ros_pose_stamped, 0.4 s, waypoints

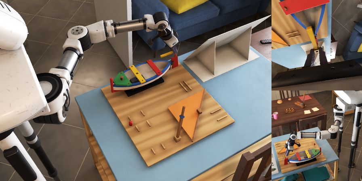R 904 207 177, 43 0 -91, 0 100 0, 16. Base. Camera 243 -633 1073, 30 58 -76, 88 -47 -1
pose: {position: {x: 0.9044, y: 0.2073, z: 0.1771}, orientation: {x: -0.002, y: 0.976, z: 0.001, w: 0.218}}
gripper: {position: 0.0160}
base: {forward: 0.0000, left: 0.0000, turn_left: 0.000}

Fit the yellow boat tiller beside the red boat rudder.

pose: {position: {x: 0.9060, y: 0.2092, z: 0.1705}, orientation: {x: -0.002, y: 0.976, z: 0.002, w: 0.219}}
gripper: {position: 0.0077}
base: {forward: 0.0001, left: -0.0001, turn_left: 0.000}
